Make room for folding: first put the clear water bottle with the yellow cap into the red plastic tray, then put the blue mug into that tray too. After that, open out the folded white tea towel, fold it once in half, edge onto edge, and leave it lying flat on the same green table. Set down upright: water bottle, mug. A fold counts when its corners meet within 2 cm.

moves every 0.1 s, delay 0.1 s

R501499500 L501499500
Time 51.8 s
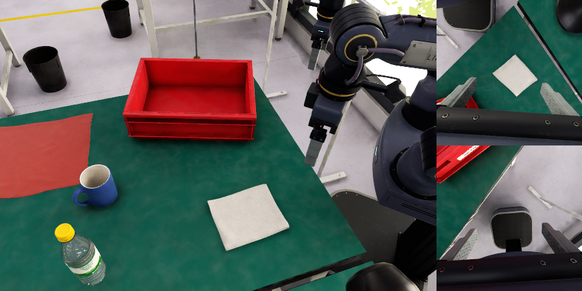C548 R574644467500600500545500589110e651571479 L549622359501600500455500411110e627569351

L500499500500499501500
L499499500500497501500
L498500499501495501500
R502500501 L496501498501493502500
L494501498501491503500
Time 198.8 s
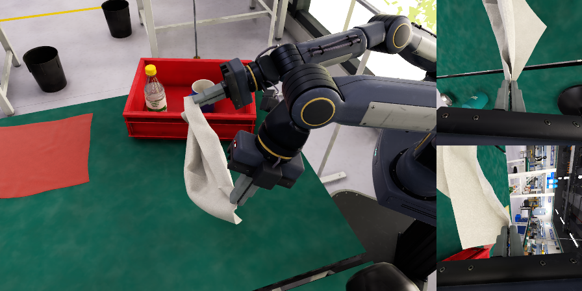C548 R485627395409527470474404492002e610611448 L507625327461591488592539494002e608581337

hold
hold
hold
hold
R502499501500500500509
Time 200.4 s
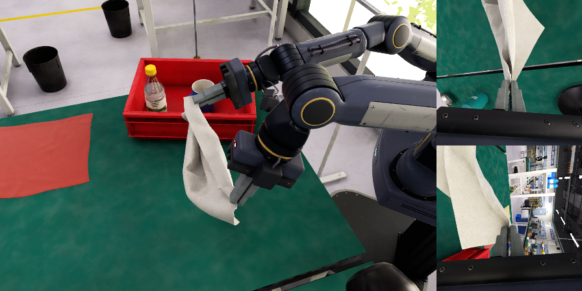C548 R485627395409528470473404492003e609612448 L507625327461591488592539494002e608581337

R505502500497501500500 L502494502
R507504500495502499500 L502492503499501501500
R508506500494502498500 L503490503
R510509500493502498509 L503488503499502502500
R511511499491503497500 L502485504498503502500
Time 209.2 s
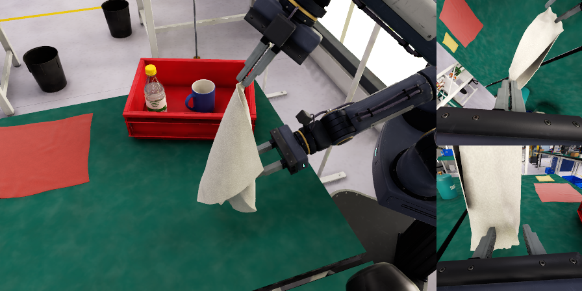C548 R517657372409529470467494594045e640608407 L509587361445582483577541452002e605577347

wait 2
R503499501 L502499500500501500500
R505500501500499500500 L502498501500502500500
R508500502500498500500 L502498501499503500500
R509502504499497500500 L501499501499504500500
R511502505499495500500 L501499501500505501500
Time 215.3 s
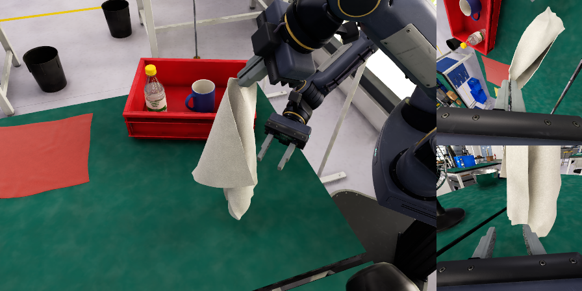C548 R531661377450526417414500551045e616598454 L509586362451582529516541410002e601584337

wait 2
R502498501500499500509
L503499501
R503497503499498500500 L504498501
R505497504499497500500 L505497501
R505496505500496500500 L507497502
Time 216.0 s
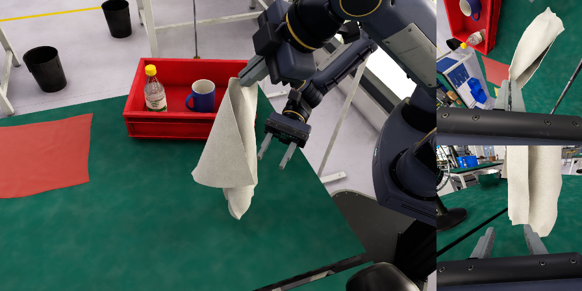C548 R532660378453526415413500549054e616598455 L510586362451582529516541410002e602584337

R505496506500495501500 L508497503
R505496507499494501500 L509497503
R506496508499493500500 L510497503e504499496
R507496507499493500500 L511496504
R506496508499492500500 L511495503e505500496
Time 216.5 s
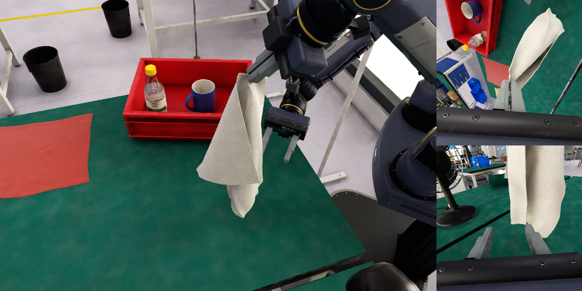C548 R534658381463524410408500538054e616598459 L514585363451582529516541410002e606582336

R506496509499492500500 L512495503
R506495509499492500500 L512495503e505500497
R506495507499491501500 L512495504
R505495507500491501500 L512496503e505500496
R506496506500491500500 L512496504
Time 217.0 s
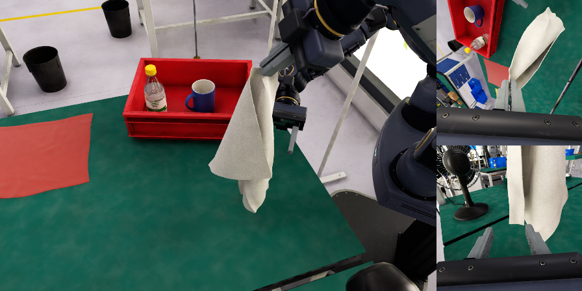C548 R537656386480523405402500521054e614601461 L520582365451582529516541410002e610582335

R506496504499491500500 L513496504e505500496
R506496504499491500500 L513496505
R506496504499492500500 L512496504e503501496
R506497503499492500500 L512495504
R505497501499492501500 L511496503
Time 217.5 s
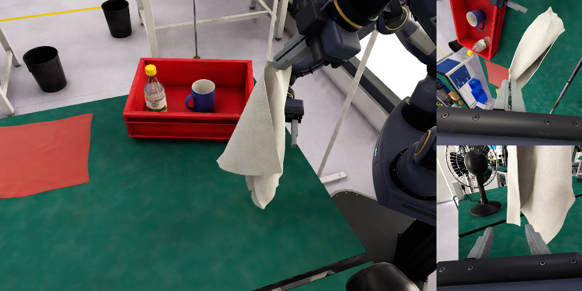C548 R539655388494522403400501506054e611605462 L525580367450582529516541410002e613581333

R505497501499493501500 L510497503
R505497501499493500500 L510497503
R505497501499494500500 L509497503
R505498500500495500500 L508497502
R504498500500496500500 L507497502
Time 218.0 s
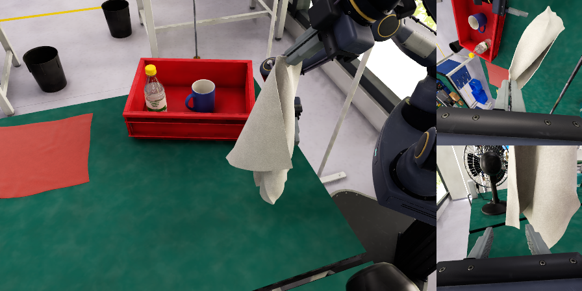C548 R541654388506521402400500494054e608609461 L529579368451582529516541410002e616581332

R503497500499496500500 L506497502
L505498502
R502499500
R502498500500499501500
R502498500
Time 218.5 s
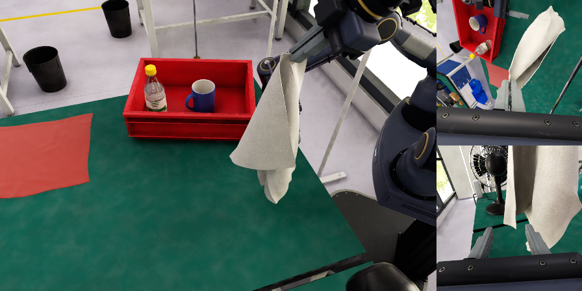C548 R542653388510520403401500490054e607611461 L531579369451582529516541410002e616581332

hold
hold
hold
hold
hold
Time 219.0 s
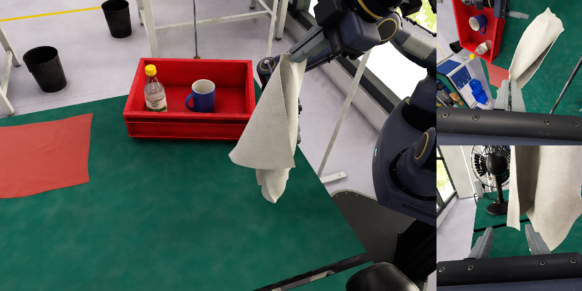C548 R542653388510520403401500490054e607611461 L531579369451582529516541410002e616581332

hold
hold
hold
hold
hold
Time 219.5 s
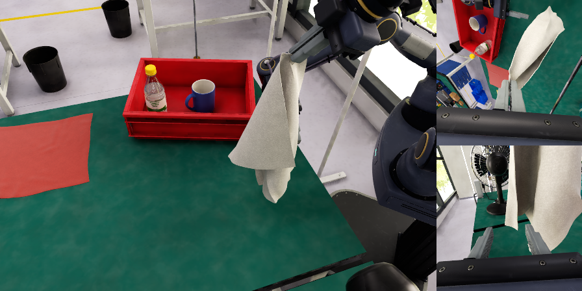C548 R542653388510520403401500490054e607611461 L531579369451582529516541410002e616581332

hold
hold
hold
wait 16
R501499500500500500493
L502499500500501500500
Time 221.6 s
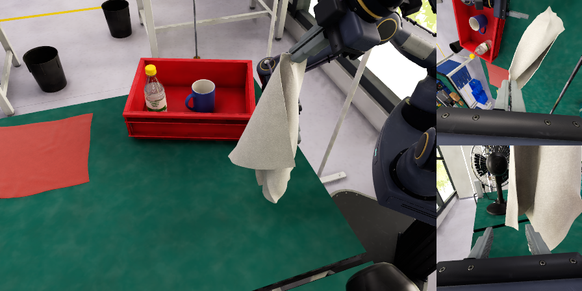C548 R542653388510520403401500490054e607611461 L531579369451582529516541410002e616581332

R502500499499500500500 L502499500500503500500
R502500497498499500504 L503499501500504500500
R502501497498499500494 L503499501500504500500
R502501497499499500500 L502499501500505501500
R502501496498499500500 L502499500500506501500
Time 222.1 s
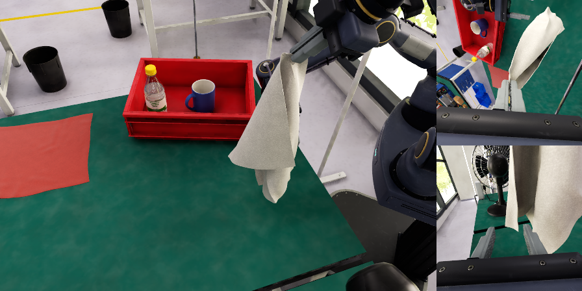C548 R542654386511518402401500488047e606613460 L531579369453582533509541409002e615582331

R502500494498499500505 L502499500500506500500
R502500495498499499500 L501499501500506500500
R502501495498498499500 L502499501500506500500
R502501495498498500500 L502500500500506500500
R502500495498499500500 L502500500500506500500e496501501
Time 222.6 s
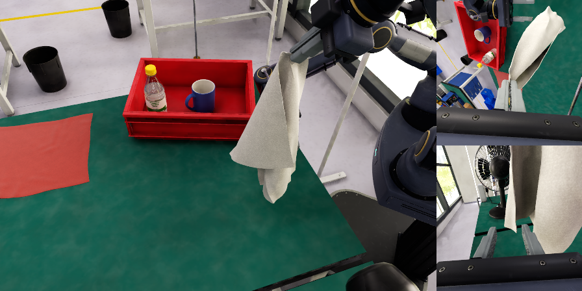C548 R542655383515514402401500485042e605617459 L531579368457582538498541409002e612584330

R502500495498499500500 L502499501500506500500
R503500495498499500500 L502498501499505500500
R503500496 L502498500500504500500
R502500497499499500500 L503499500500504501500
R501500498 L502499501500503501500
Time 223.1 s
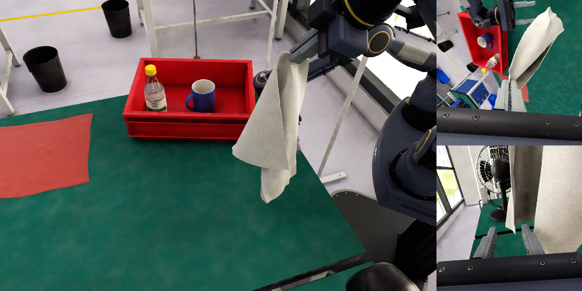C548 R543655380516511402401500484042e604620457 L531579368461582542490541409002e610584331

R501500499499500500500 L501499501500502500500
hold
hold
hold
hold
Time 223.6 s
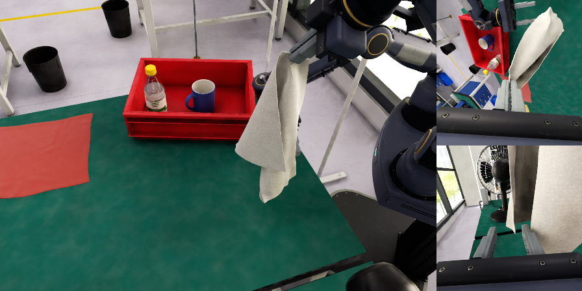C548 R543655380516511402401500484042e604620457 L531579369461582542489541410002e609585331

hold
hold
hold
hold
hold
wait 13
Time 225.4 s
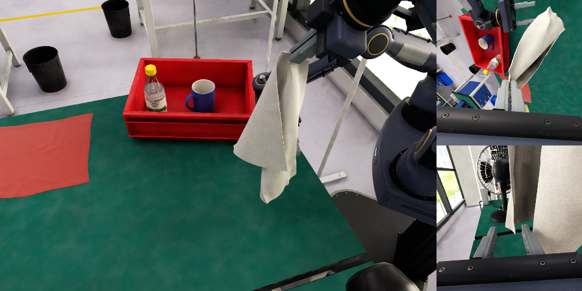C548 R543655380516511402401500484042e604620457 L531579369461582542489541410002e609585331

hold
hold
hold
hold
hold
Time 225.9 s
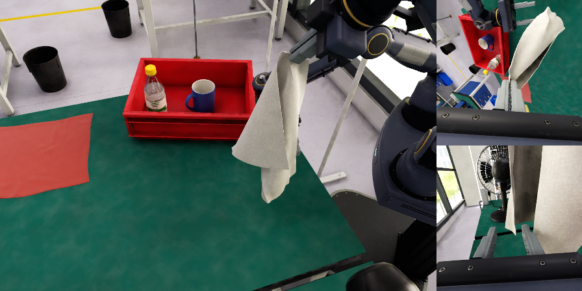C548 R543655380516511402401500484042e604620457 L531579369461582542489541410002e609585331

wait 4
R502500499
R503500496
R503501492
R503501490
R504501488
R505501487
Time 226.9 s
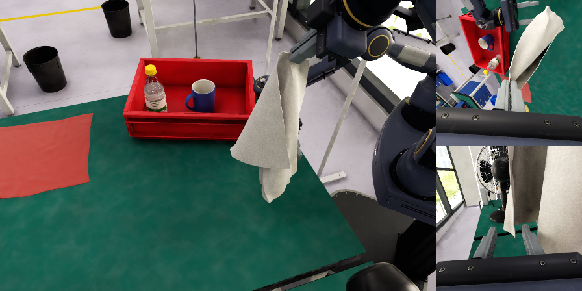C548 R543656376516511402401500484042e604621455 L531579369461582542489541410002e609585331

R505501487
R505501489
R504500492
R503500495
R502499497
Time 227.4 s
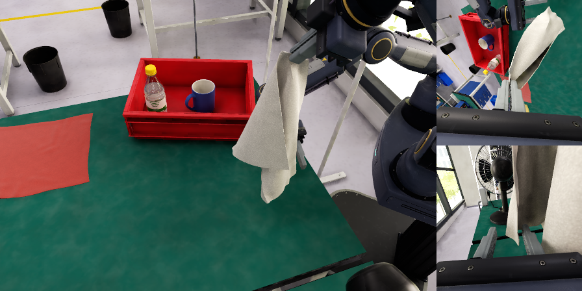C548 R545657370516511402401500484042e604621452 L531579369461582542489541410002e609585331

hold
hold
R501499501500500500493
hold
R502500501
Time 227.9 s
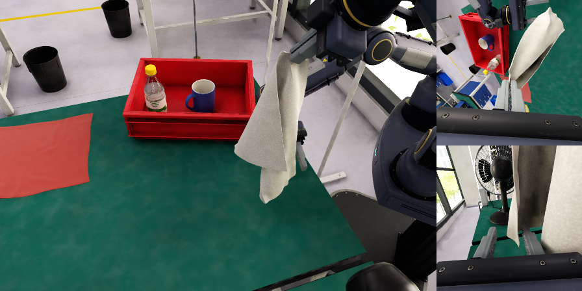C548 R545657369516511402401500484042e604621452 L531579369461582542489541410002e609585331

R502500501500500500504
R501499501500500500504
R501499501500500500505
R502499500
R502499500500500501490
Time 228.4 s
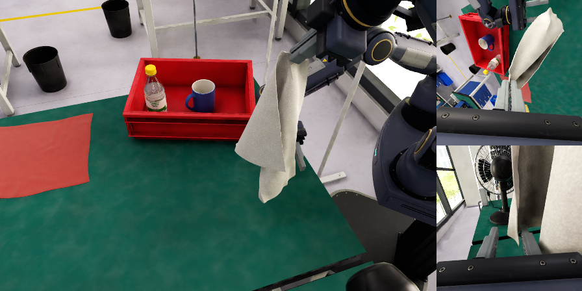C548 R545657370516511402401501484030e604621452 L531579369461582542489541410002e609585331

hold
R502499501500500500503
R502499501500500500493
hold
R501499500
R501499500500500500493
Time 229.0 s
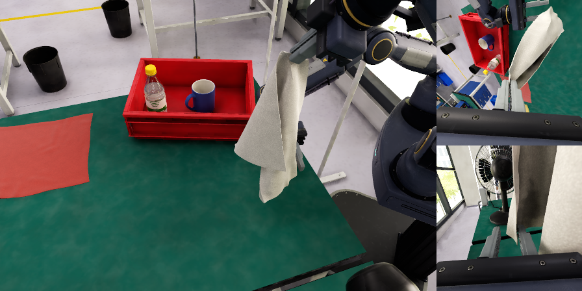C548 R545657370516511402401500484029e604621452 L531579369461582542489541410002e609585331

hold
hold
R502499501500500500493
R502499501500500500493
hold
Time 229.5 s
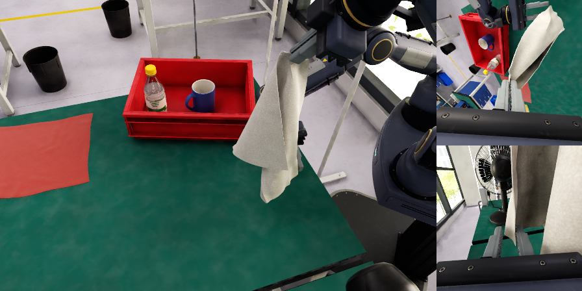C548 R545657370516511402401500484022e604621452 L531579369461582542489541410002e609585331

R501499500
R501499500500500500504
R502499500500500500494
hold
hold
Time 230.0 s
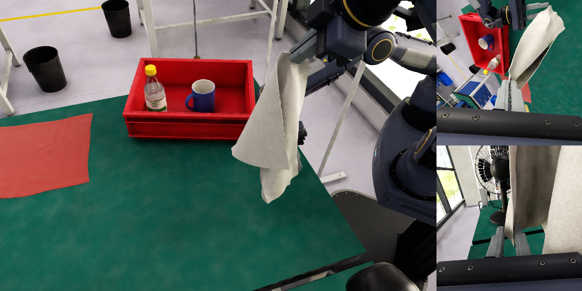C548 R545657369516511402401500484016e604621452 L531579369461582542489541410002e609585331

R501499501
hold
hold
R502499500500500500497
hold
R501499500500500500497
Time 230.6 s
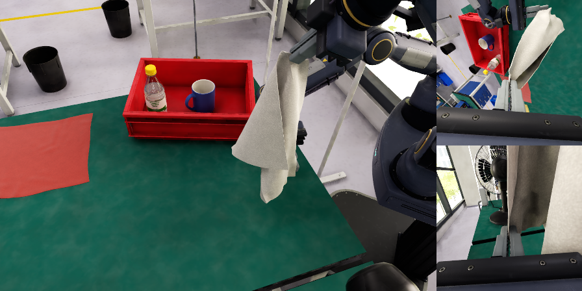C548 R545657369516511402401501484002e604621452 L531579369461582542489541410002e609585331

R501499501
hold
R502499501499500501504
hold
R502499500500500500500
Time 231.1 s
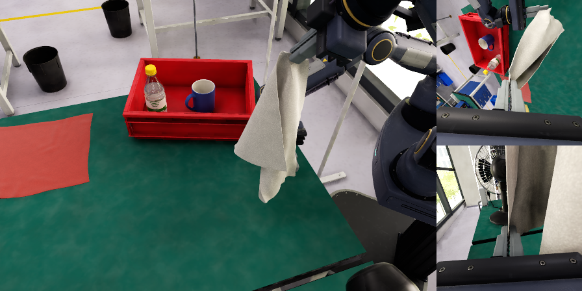C548 R545657370516510402401500484002e604621452 L531579369461582542489541410002e609585331

hold
hold
R501499501
hold
hold
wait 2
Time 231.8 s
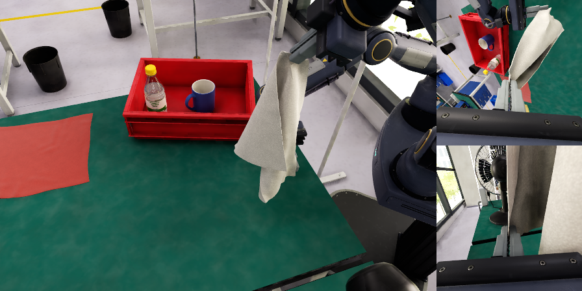C548 R545657370516511402401500484002e604621452 L531579369461582542489541410002e609585331

hold
hold
hold
hold
hold
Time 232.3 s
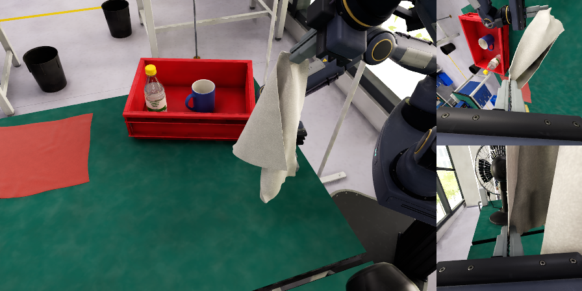C548 R545657369516511402401500484002e604621452 L531579369461582542489541410002e609585331

hold
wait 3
R501497501 L502497500
R500496502501501501500 L502495499500499500500
R498494503502501502500 L501494497500497500500
R497492504502502503500 L501493496500497500500
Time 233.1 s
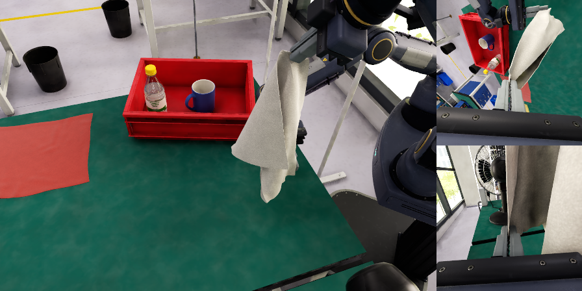C548 R545656370515512402401500484002e605620452 L531578368461582542490541409002e609584332

R495491506502502504500 L500493494500496500500
R494492507503503505500 L499494492501495499500
R492491508504503505500 L499494491501494499500
R491490508505504506500 L499494490501493499500
R490489509505505507500 L499495489500492499500
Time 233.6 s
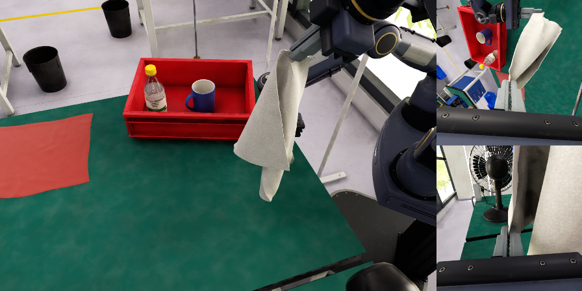C548 R540652373509519402401492489002e607615453 L529575364458582539499543410002e607583334

R490489510505505507500 L499496488500492499500
R488489510506505508500 L497497487501491499500
R487490511506505509500 L496499486501490499500
R486490511506506509500 L497501486501489498500
R486489512507506509500 L497502486501489498500
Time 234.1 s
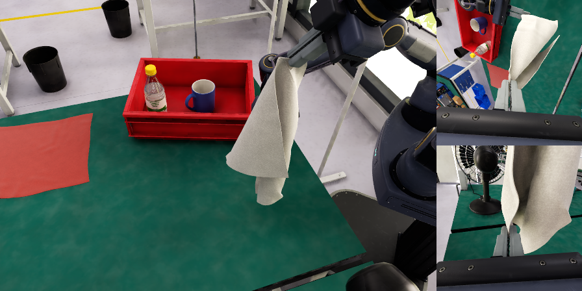C548 R533647379496529404402478497002e609609454 L527574356454583533516544412002e607582335

R485489512508506510500 L497503485501489498500
R484491513508507511500 L496505485501488498500
R483491512508507511500 L496508485501487498500
R483491512508507511500 L496510485502487499500
R483490512508507511500 L496511484502487499500
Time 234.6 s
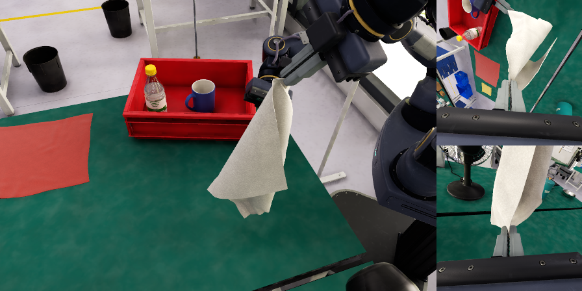C548 R523642385478541411409460504002e613604453 L524577348452584524538545419002e609583334

R484490512508507511500 L496512485501487498500
R483492511508507511500 L495513486501487498500
R483492511508508512500 L494515486501487498500
R482491511508508512500 L495517486502487498500e505500497
R482491510509508512500 L497517487502487498500
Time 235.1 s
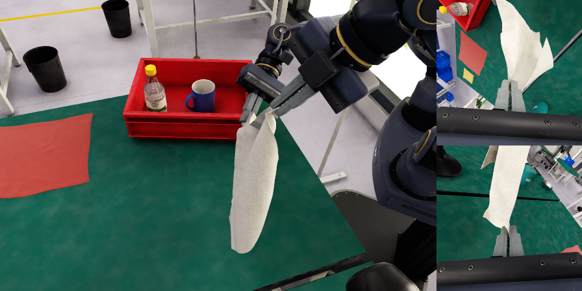C548 R513637391457546423421440508002e615601450 L520585339450585514558545432002e612583331

R484493508509507511500 L497518488501487498500
R484492508508507511500 L496520489501487498500
R484493508508507511500 L495520490501487498500
R484493507508507512500 L494521490502487498500
R485493506508507511500 L494521490502488498500
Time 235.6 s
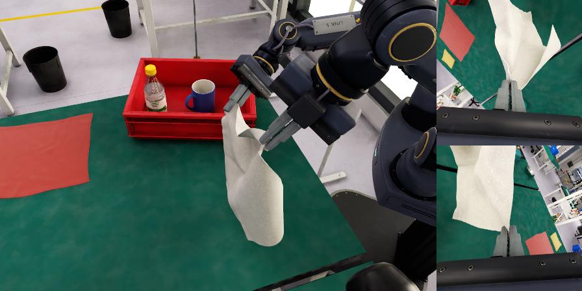C548 R503634396438547437436424506002e617601445 L517597333451587504575544450002e614583330

R485493506508507511500 L495521490501488498500
R486492505507507510500 L496520492501488498500
R487492504507507510500 L496520493501489499500
R488493503507506510500 L495520494501490499500
R488493503506505509500 L495520495501490498500
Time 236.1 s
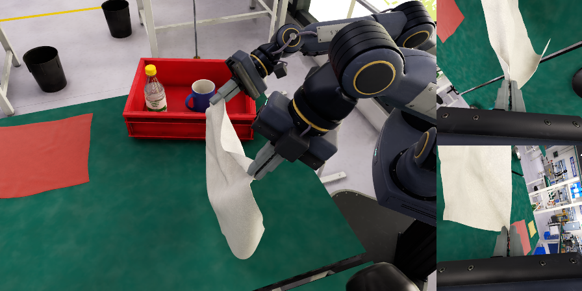C548 R494630398422541452453412501002e617603439 L513609327455589496585542469002e613585329

R489493502505505508500 L495518497501491498500
R490494502505505508500 L497516496501491499500
R491495501505505507500 L498514496501492499500
R493494501505504506500 L497513498501493499500
R494495500504504506500 L497513499500493499500
